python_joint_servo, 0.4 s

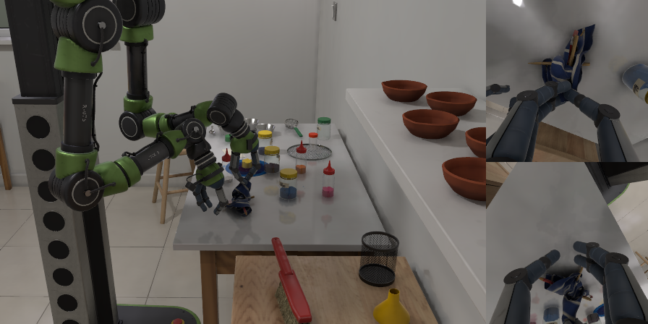R joints -47 -17 122 -31 -91 -99, 314 -22 52, -2 20 -98, -82 56 13, 20, tips 0 -19 145, 12 18 147, -12 18 146. L joints -27 -12 124 -26 -84 -127, 405 93 93, 1 -13 -99, 89 46 -5, 0, tips 0 4 142, 12 -3 144, -12 -6 145. Torso joints 618. Base. Camera 507 -1347 728, -7 93 -37, 100 7 -1
right.servo_j([-0.826, -0.305, 2.130, -0.545, -1.594, -1.729])
right.gripper.move(0.020)
right.move_thumb(0.000, -0.019, 0.145)
right.move_index(0.012, 0.018, 0.147)
right.move_middle(-0.012, 0.018, 0.146)
left.servo_j([-0.470, -0.211, 2.165, -0.457, -1.469, -2.212])
left.gripper.move(0.000)
left.move_thumb(0.000, 0.004, 0.142)
left.move_index(0.012, -0.003, 0.144)
left.move_middle(-0.012, -0.006, 0.145)
torso.move(0.618)
base.move(0.000, 0.000, 0.000)

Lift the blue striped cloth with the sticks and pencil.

right.servo_j([-0.913, -0.216, 2.052, -0.586, -1.706, -1.628])
right.move_thumb(0.000, -0.019, 0.146)
left.servo_j([-0.382, -0.249, 2.190, -0.353, -1.368, -2.333])
left.move_thumb(0.000, -0.001, 0.140)
left.move_index(0.012, 0.000, 0.143)
left.move_middle(-0.012, 0.001, 0.142)
